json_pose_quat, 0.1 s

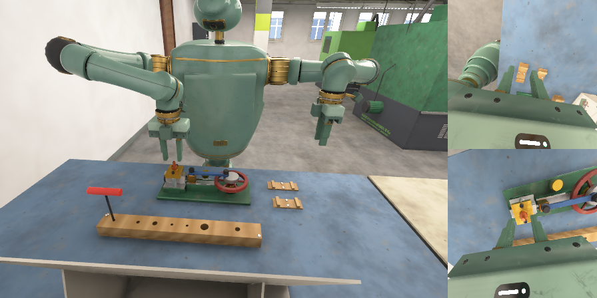R 377 -169 133, 0 0 -100, 17 98 0, 33. L 383 301 183, 0 0 -100, 99 -17 0, 34. Base. Camera 982 -75 473, -88 10 -46, 10 99 2
{"right": {"position": [0.377, -0.169, 0.133], "rotation": [0.001, 0.087, 0.996, -0.001], "gripper": 0.033}, "left": {"position": [0.383, 0.301, 0.183], "rotation": [0.000, -0.766, -0.643, 0.001], "gripper": 0.034}, "base": [0.000, 0.000, 0.000]}

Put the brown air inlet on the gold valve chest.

{"right": {"position": [0.378, -0.198, 0.156]}}
